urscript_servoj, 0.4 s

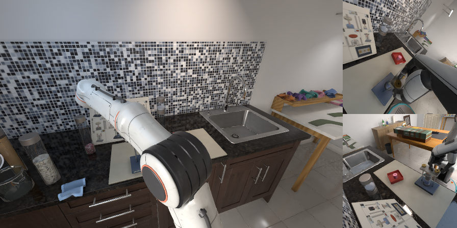R joints -31 22 70 -74 114 59, 630 191 196, 1 0 -100, 41 -91 0, 21, tips 21 37 176, 22 97 178, 9 62 100, -14 57 88, -31 56 80. Torso joints 430. Camera 31 137 618, 86 -20 -46, -23 -97 0
servoj([-0.5483, 0.3776, 1.2135, -1.2959, 1.9853, 1.0310])
rq_move(216)
set_thumb([0.021, 0.037, 0.176])
set_index([0.022, 0.097, 0.178])
set_middle([0.009, 0.062, 0.100])
set_ring([-0.014, 0.057, 0.088])
set_little([-0.031, 0.056, 0.080])
set_torso([0.430])

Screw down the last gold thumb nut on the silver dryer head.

servoj([-0.5351, 0.2599, 1.3737, -1.1589, 1.6930, 0.9509])
rq_move(217)
set_thumb([0.022, 0.037, 0.176])
set_middle([0.009, 0.061, 0.105])
set_ring([-0.014, 0.057, 0.094])
set_little([-0.030, 0.055, 0.084])
